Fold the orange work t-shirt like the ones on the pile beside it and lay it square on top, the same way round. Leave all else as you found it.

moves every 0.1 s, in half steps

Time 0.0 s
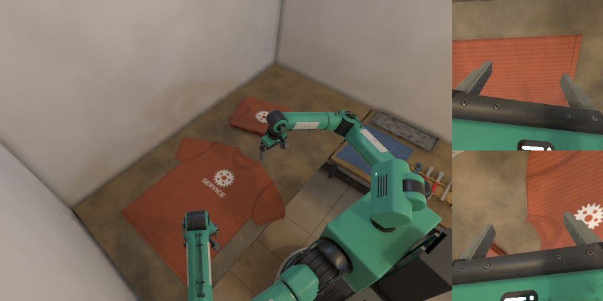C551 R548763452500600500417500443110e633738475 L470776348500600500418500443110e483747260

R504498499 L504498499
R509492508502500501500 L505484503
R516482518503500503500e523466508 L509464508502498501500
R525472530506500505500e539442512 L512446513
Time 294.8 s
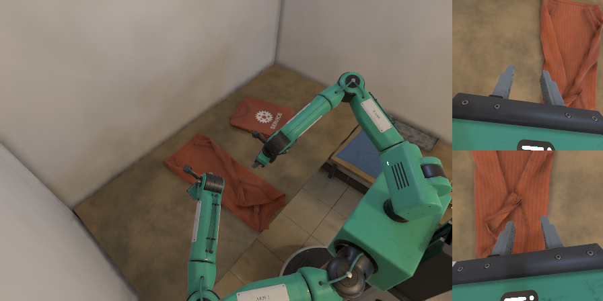C551 R528762440463590522549499587044e623686476 L463748398462581544571495570042e481715280

R518470561507518510504 L545514520494496502503
R514474563507518510500 L543514519
R512476561507518510500 L541514519496498501500e496492537
R510478555507516508500 L539514518494496502500e496490535
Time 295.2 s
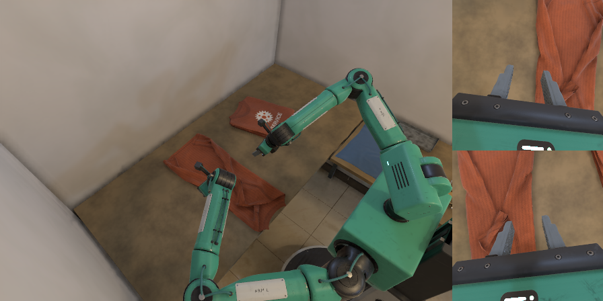C551 R530757453460586531561499580045e631684479 L472752402460582541569498572045e480714287

R509480552507514508504 L538512516494498502504e496498537
R507484546504512507500 L533512513496498499500
R505488538504510505500 L526510509
R504492522503506503500 L516504506
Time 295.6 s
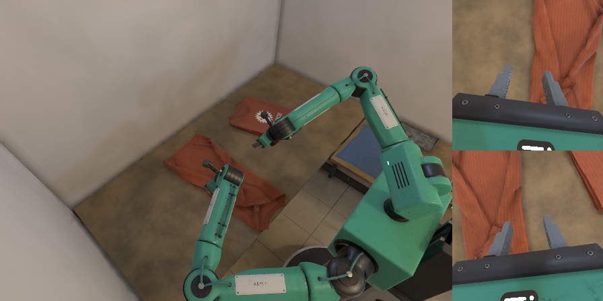C551 R531754463459583537567500574049e635684480 L478754405459583538568500573049e479714293

hold
hold
hold
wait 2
R502500499
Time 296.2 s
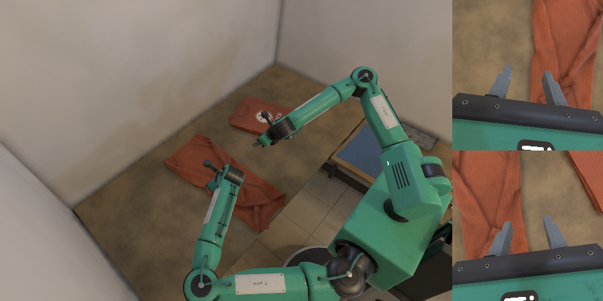C551 R531754463459583538567500574049e636684480 L478754405460583538569500573049e479714294

hold
hold
hold
B502500500
B509500500
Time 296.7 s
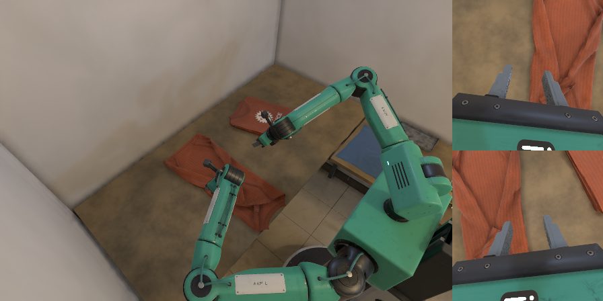C551 R531754463459583538567500574049e635684480 L478754405459583538569500573049e479714294

B519501500
L499502502498500501500 B528501500
L497504503 B537501500
B544501501
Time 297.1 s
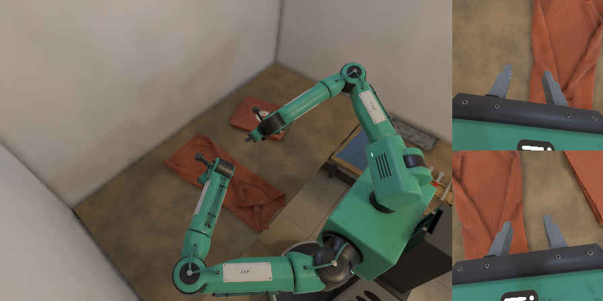C551 R521754472459583538567500574049e627684488 L468754414459583538568501573049e471714302

B549502501
B551502500
B553502500
B553502501
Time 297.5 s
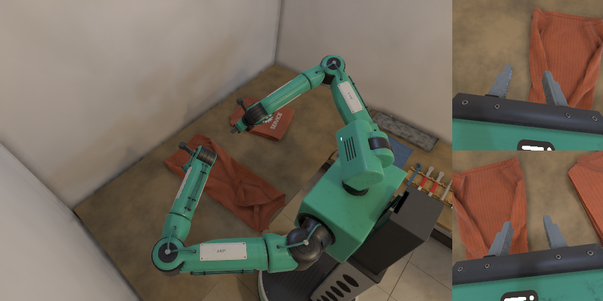C551 R503754487459583538567500574049e610684502 L450754429459583538568501573049e454714316

B549502501
B544501500
B539501500
B531501500
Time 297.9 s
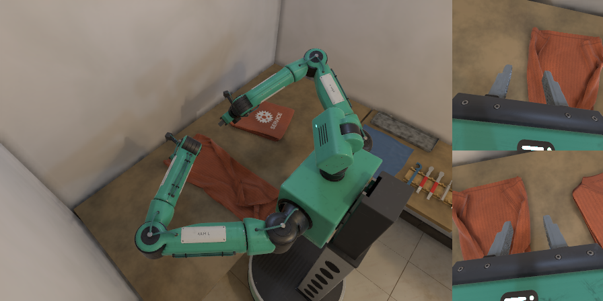C551 R489754499459583537567500574049e595684515 L436754441459583538568501573049e439714329

B521501500
B511501500
hold
hold
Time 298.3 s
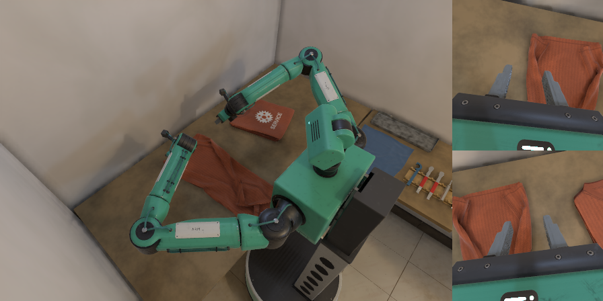C551 R486754501459583538567500574049e591684519 L433754443459583538568501573049e435714332

hold
hold
hold
hold
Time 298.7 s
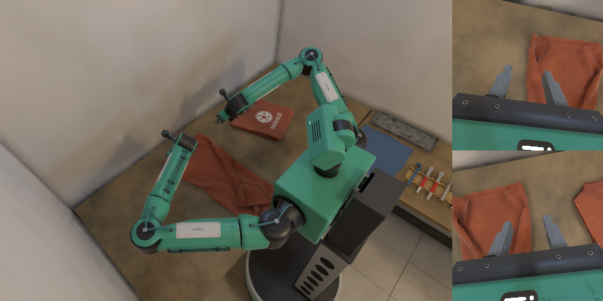C551 R486754502459583537567500574049e590684519 L433754444459583538568501573049e435714332

hold
hold
hold
hold
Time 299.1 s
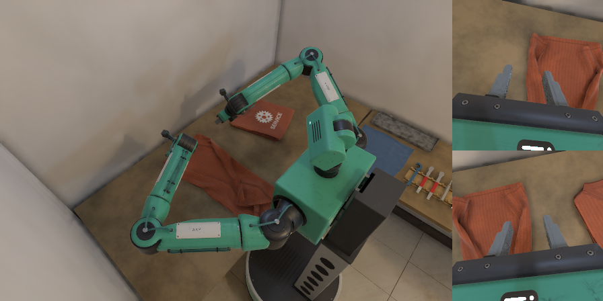C551 R486754501459583538567500574049e590684519 L433754443459583538568501573049e435714332

R492514502498500499500 L498512509499500498500
R480528504495500497500 L495528518497500497500
R470540505495498497500 L491540528496502495500
R466546504493498498503 L492546531496502493503
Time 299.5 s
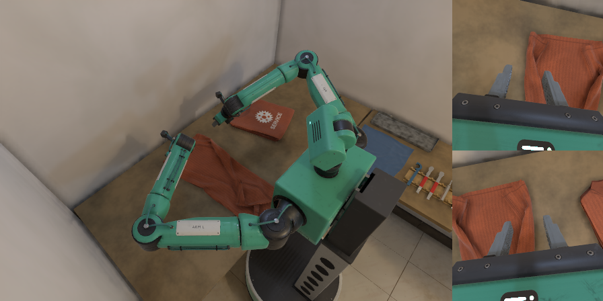C551 R481761502460585534566501575049e586687519 L432761448462585536569500573049e435716336

R466550504493500496500 L491550534498502492500
R464554504493500496495 L492554536498502492495
R462558505493498496500e454538491 L488558537495502491500
R460558505493498496500 L488560539495502491500
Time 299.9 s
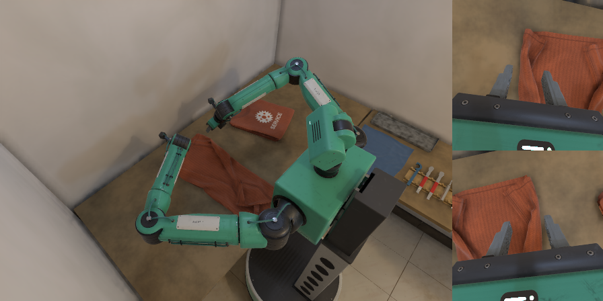C551 R472773503463588529566503575052e578695518 L429774456469589534570497572047e435721344

R460556505491498496505 L488558539495502491500
R462556505491498496500 L488556537496502493500
R464552504493500496500 L491552534496500493500
R468548503493500496500 L492546531498500492503
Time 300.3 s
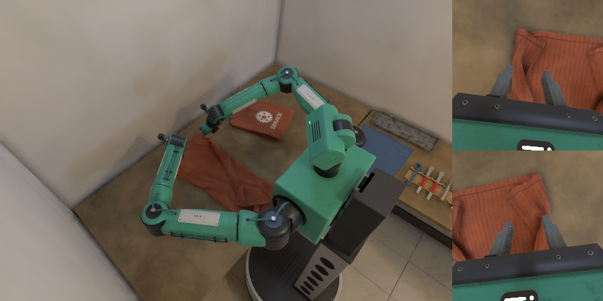C551 R463786505467592523566505575047e569705515 L426786464475592531570495571048e436727353

R471540502495498497500 L494540529498502494500
R476532503496498499500 L496532522499502496496e507510531
R488516501498500501503 L500518513e505504524
L501502504500500500500e503504510
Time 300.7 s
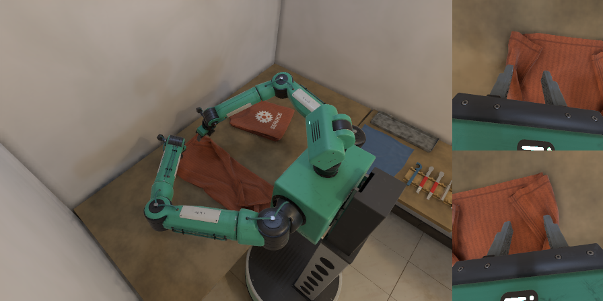C551 R459792505468593520565506576050e564711513 L424792468478593530571494571046e437730359

R504496499500500500496 L504496499
R502496499
hold
hold
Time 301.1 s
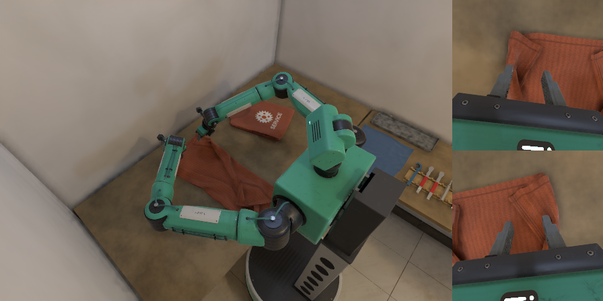C551 R459792505468593520565506576047e564711513 L424792468478593530571494571046e437730359

hold
hold
R506496505500500500503 L500502506498502501503
R510496512 L498508515494504500497
R513496517498500501495 L497516520491508498500
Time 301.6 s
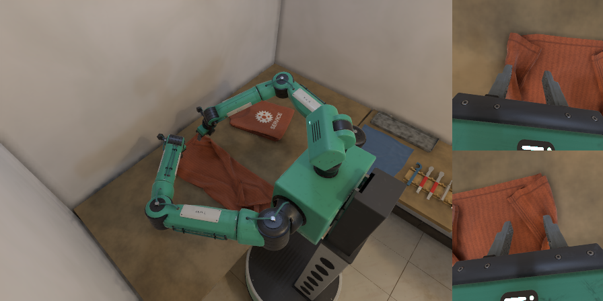C551 R460792506468593520565506576050e564711513 L424793470478593529572495570044e438730362

R514496519498500501493 L495520520491510498497
R516494520498498501500 L495522518491510498500
R516494520498498501500 L495524518491510496500
R517494522496500499500 L494528516491510498500
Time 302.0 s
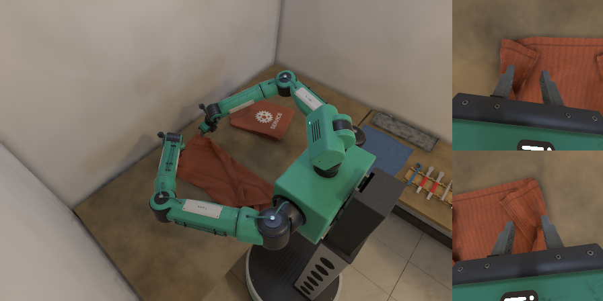C551 R462791511468593518565508576043e568711516 L422799474482596523577498564041e440732369

R517496522 L496530514491510498500
R515496523498500501500 L496532509491508496500
R514496519498498501497 L498530507493508496503
R513494515498498501507e507500504 L500526506495506497500
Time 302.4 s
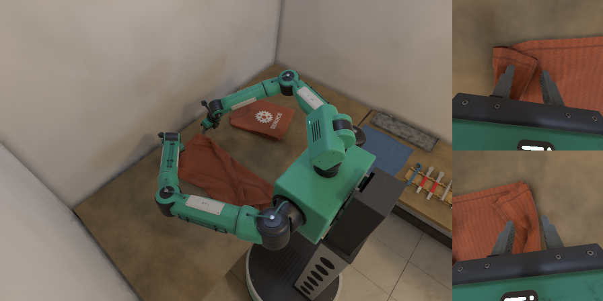C551 R465790516468593516564509576043e572712518 L421806477487597518581500559044e443736376

R512494511 L499522504496506499490
R506496507500500500500 L502514501498504499500
L502504499499500498484
L504498501
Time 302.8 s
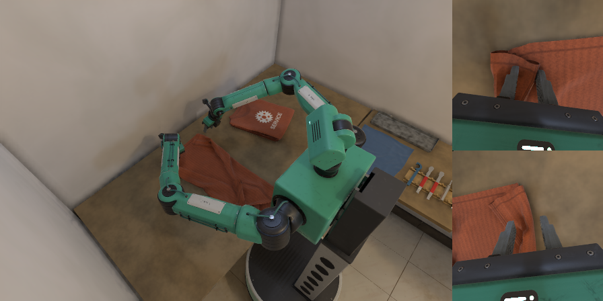C551 R466790518468593515564510576040e573711519 L421809478488598516582500557028e444738378

L505496503501500502493
L505496503
L505498503500500500494
hold
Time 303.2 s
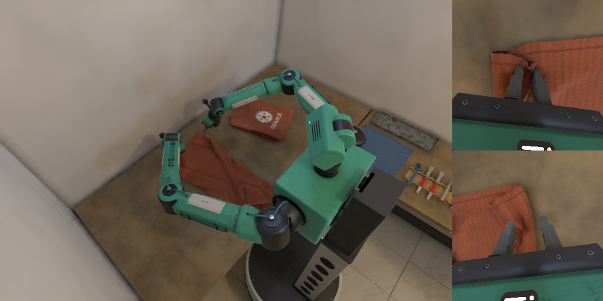C551 R466790518468594515564510576040e573711519 L422809479488598516582501557015e444738379

L505498503500500500495
hold
L502498501500500500497
L502498501
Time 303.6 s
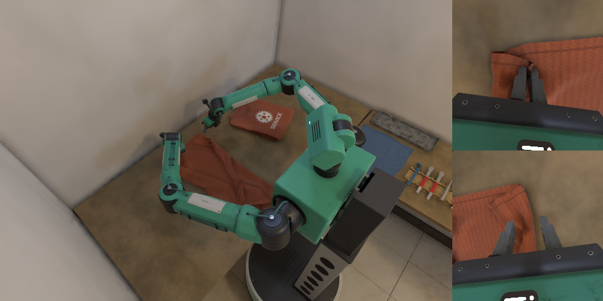C551 R466790518468594515564510576040e573711519 L422809479488598516582501557006e445738380

L505498503500500500495
hold
L504500501
hold
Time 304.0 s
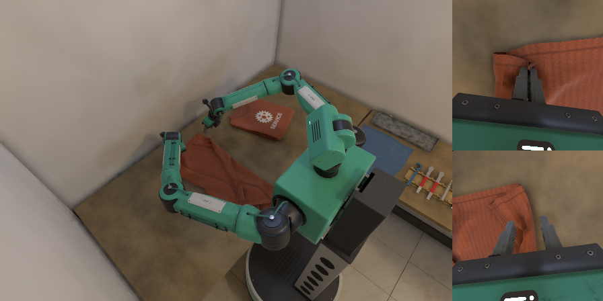C551 R466790518468594515564510576040e573711519 L422809480488598516582501557002e445738380

L502498501
L501492504502498501500
L500484506505496503500
L498480509505494503500
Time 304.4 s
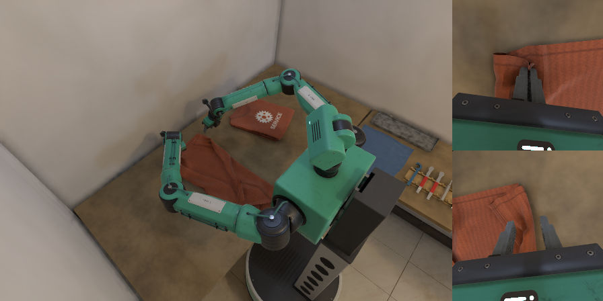C551 R466790518468594515564510576040e573711519 L422808481487598517581501558002e445737380

L499478511503492503500
L499478511503492503500e505486517
L500480508503494503500
L501486504
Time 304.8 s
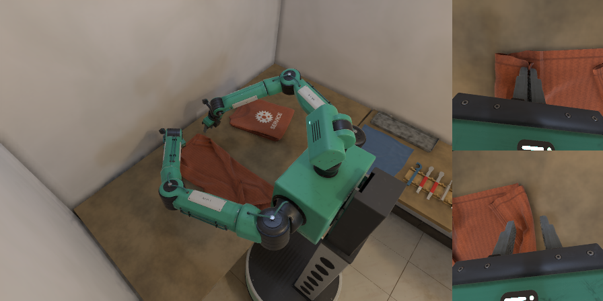C551 R466790518468594515564510576040e573711519 L422804483484597519578501562002e445734382

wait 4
L501498498
hold
hold
L501498498
hold
hold
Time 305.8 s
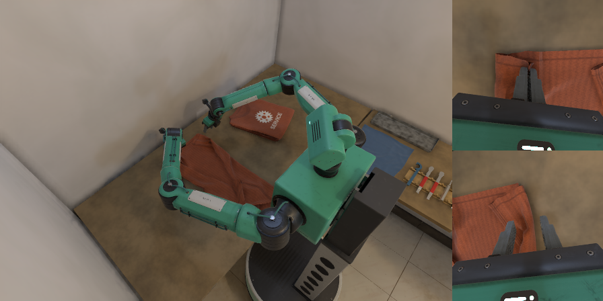C551 R466790518468594515564510576040e573711519 L422803483484597519578501562002e445734382

L499496502503498503500
L496494507504494505500
L493494512502492508500
L492494515503490510500
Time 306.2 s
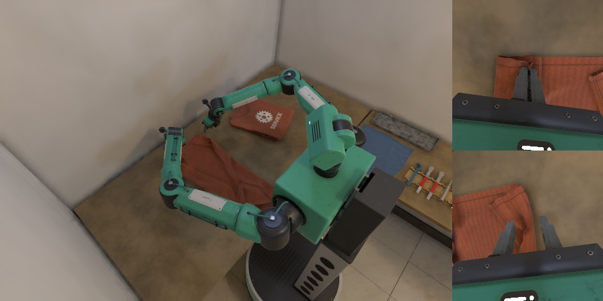C551 R466790518468594515564510576040e573711519 L420803486479596520575503566002e446734383

L492494515503490512500
L489498512503490512500
L489504512503488510500
L490512509500488508500
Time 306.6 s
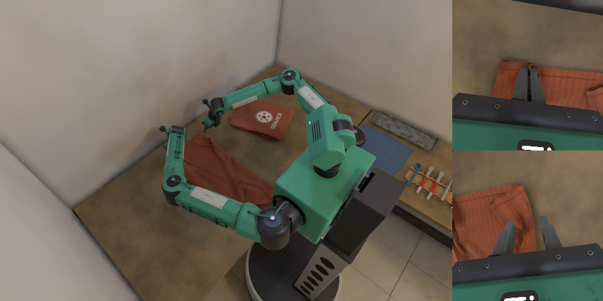C551 R466790518468594515564510576040e573711519 L418804489470593520569507572002e447734386

L492518509498490509500
L493518506498494509500
L497510503
hold
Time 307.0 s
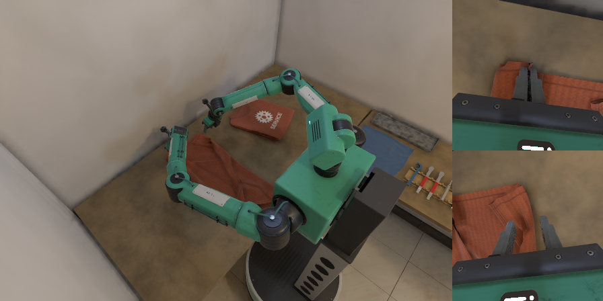C551 R466790518468594515564510576040e573711519 L416807490465592517566511574002e450736390

hold
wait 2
L504498501500498500514
L507500504500498500516
L510500505
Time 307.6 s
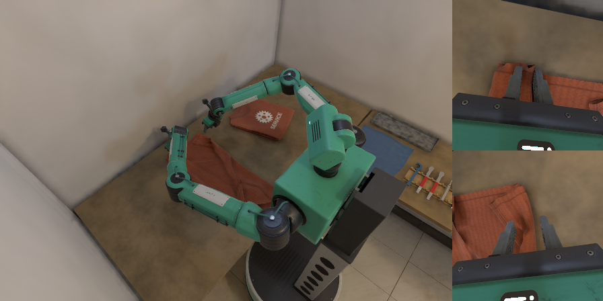C551 R466790518468594515564510576040e573711519 L417807491465592517565511575018e450736391

L509498504500500500509
L509498504
L512496505
L521492506
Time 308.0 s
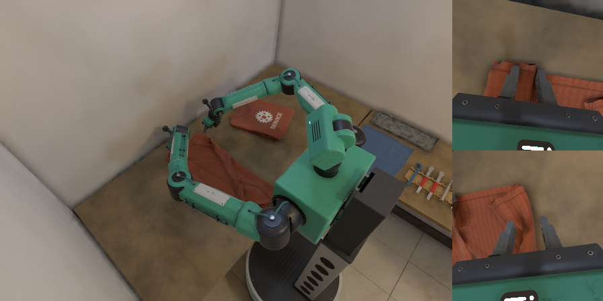C551 R466790518468594515564510576040e573711519 L419807492465592517565511575027e451736392

L526484505502502499500
L522472496504502499500
L513460482506502498500
L507448473506502500500
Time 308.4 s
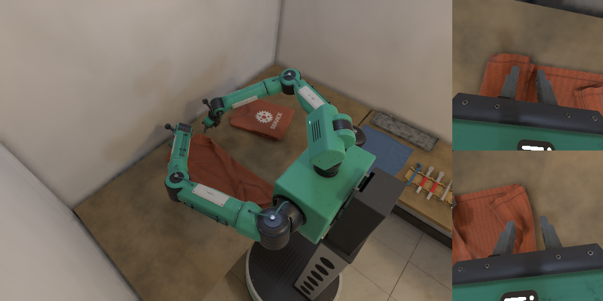C551 R467790518468594515564510576040e573711519 L423802491466592520566508574027e449734389

L503442468508502500500e473472456
L503442462508502498500e472468454
L504446457506502498505
L502448456506502500500
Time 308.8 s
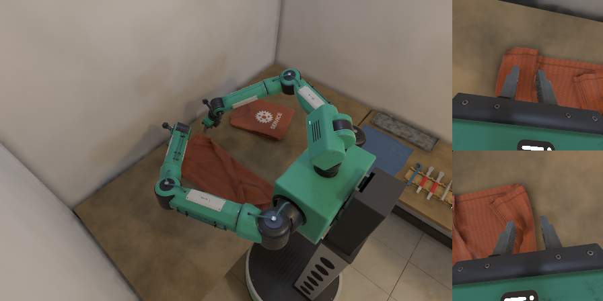C551 R466790518468594515564510576040e573711519 L424790484467591525567504574032e442727377

R501498498 L501446452506502500500
R493500492499498498500 L499448448506504498500
R485502484501494496500 L499450446506504498500
R477506478503492495500 L498454444506502500500
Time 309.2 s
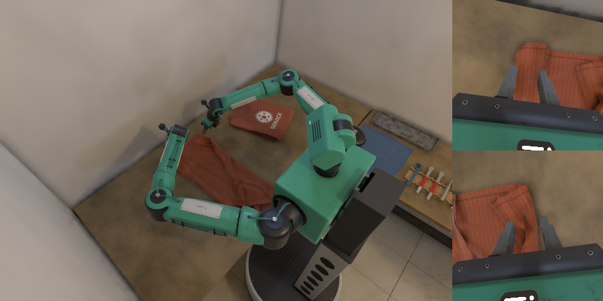C551 R465791516469594515563509577040e571711517 L423779473467589531569500572032e437722363

R474508476503490495500 L497458440506502500500
R474512476500488494500 L497462440506502498500
R474514476500488494500 L498464442506502498500
R475518478502488493500 L497470447504502501500
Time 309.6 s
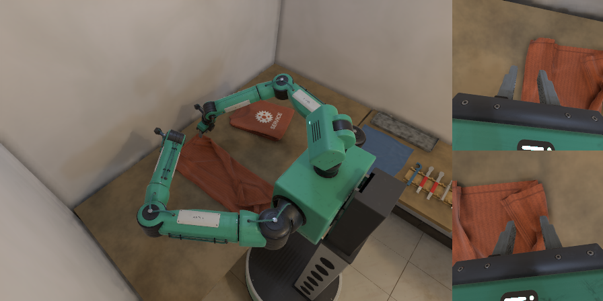C551 R459793511473595513556505582040e563714513 L423771460468588536570497571032e435720348

R475520480502486493500 L497474449504502501500
R478524481502486493500 L497478453504502499500
R481526485502486493500 L497484461
R483528490500488494500 L500490477
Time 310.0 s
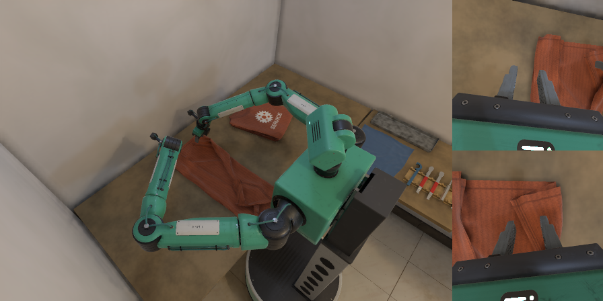C551 R453799507477597512548500588040e556719507 L422766450468587539571495570032e434719336

R486528494498490494500 L502496493500500500500
R488530495499490496500
R490532495499490496500
R493526496499492496500
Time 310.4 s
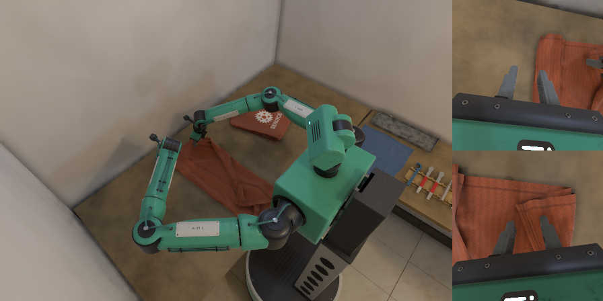C551 R450806506480598509540500591040e551725502 L421766449469587539571495570032e435719335

R497522497499494498495
R498512499
R499504498500500500493
R499498498
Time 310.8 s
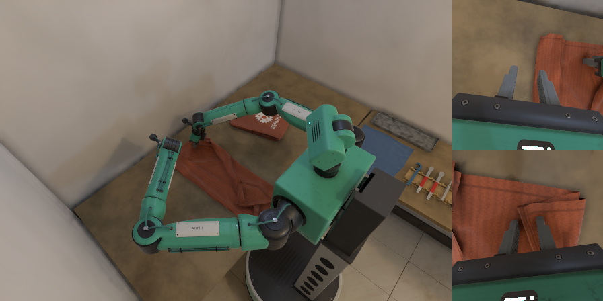C551 R448809505481598508538499592028e549728500 L421766449469587539571495570032e435719335

R499496498500500500495
R499496498
R499498496500500500494
R499498496
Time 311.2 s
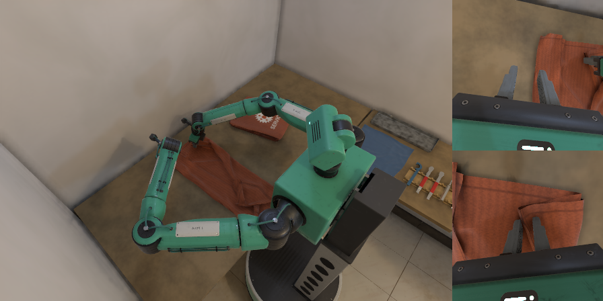C551 R448809505482598508538499592017e548728499 L421766449469587539571495570032e435719335

R499498498500500500494
R499498498
R499498498501500502496
R499496498
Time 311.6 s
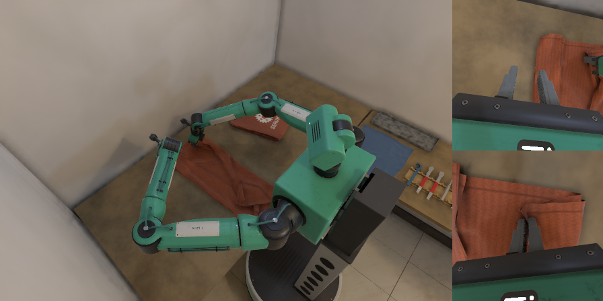C551 R447809504481598508538499592005e547728499 L421766449469587539571495570032e435719335

R500496500500500500495
R499498498
hold
R502498499
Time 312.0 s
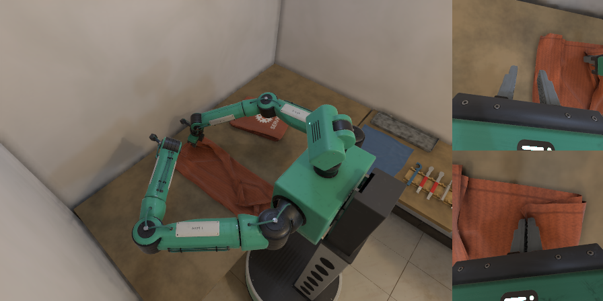C551 R446809504481598508538499592002e546728498 L421766449469587539571495570032e435719335

R502496499
R500490500501504502500
R497484503502506506500
R495478506502508508500
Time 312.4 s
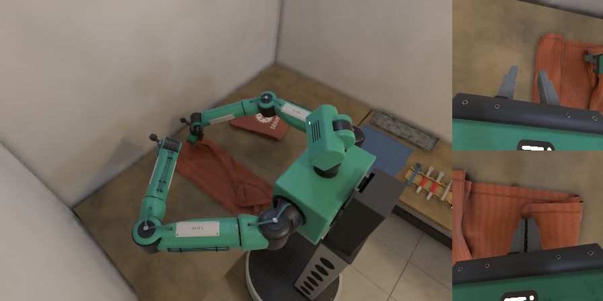C551 R445807505479597510541500591002e547727498 L421766449469587539571495570032e435719335

R495478506502510508500
R495478506504510505500
R495480504504510505500
hold
